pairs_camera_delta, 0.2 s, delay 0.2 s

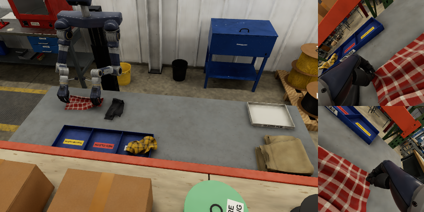R -732 -38 1679, 1 72 69, -10 69 -72, 0, tips 14 52 123, 23 50 126, 3 48 126, -12 47 122, -27 49 110. L -502 -24 1661, 2 72 69, 9 -69 72, 0, tips 17 -46 122, 21 -58 126, 4 -54 124, -12 -50 121, -28 -52 109. Base. Camera 1183, -2 -71 -70

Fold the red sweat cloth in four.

R: position x=+0 y=-18 z=-5 rotation rx=+0.0 ry=+0.1 rz=+0.0 thumb thumb_x=+1 thumb_y=-9 thumb_z=+2 index index_x=-2 index_y=+0 index_z=+0 middle middle_x=+1 middle_y=+3 middle_z=+0 ring ring_x=+0 ring_y=+4 ring_z=+0 little little_x=+0 little_y=+4 little_z=+0 | L: position x=+0 y=-18 z=-5 rotation rx=+0.0 ry=+0.0 rz=+0.0 thumb thumb_x=+5 thumb_y=-32 thumb_z=-20 index index_x=-2 index_y=+25 index_z=-11 middle middle_x=+0 middle_y=+10 middle_z=-5 ring ring_x=+0 ring_y=+0 ring_z=+0 little little_x=+0 little_y=+0 little_z=+0 | base forward=+0 left=+0 turn_left=+0.0
